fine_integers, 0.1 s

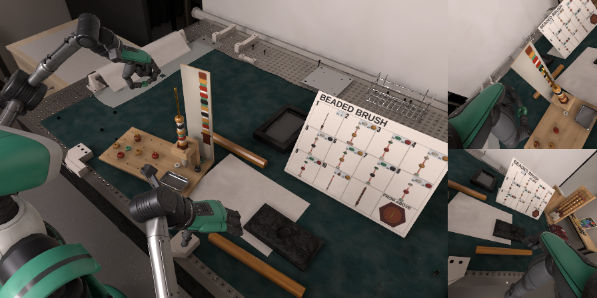R 382 -311 1033, 0 0 -100, 92 -38 0, 96, tips 15 -12 123, 21 106 124, 4 106 125, -13 107 122, -28 104 102. L 563 112 1140, 0 0 -100, -98 20 0, 8, tips 18 -31 106, 18 -63 107, 6 -44 64, -10 -41 58, -22 -41 52. Base. Camera 116 -598 1706, 52 47 -72, 66 -75 -1
38166,-31124,103313,26085,17430,-22,9600,1495,-1196,12309,2112,10565,12424,395,10618,12530,-1255,10668,12163,-2816,10436,10223,56253,11244,113959,19811,-24367,-33,776,1755,-3083,10601,1778,-6274,10738,628,-4443,6427,-1037,-4125,5778,-2168,-4122,5240,0,0,0

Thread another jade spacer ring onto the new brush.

38163,-31131,103302,26091,17437,-16,9600,1493,-1193,12310,2112,10562,12425,394,10616,12531,-1256,10666,12164,-2816,10434,10224,56531,7519,117146,20443,-23836,-50,382,1752,-3302,10486,1788,-5990,10570,629,-4452,6428,-1055,-4142,5764,-2120,-4075,5275,2,10,3
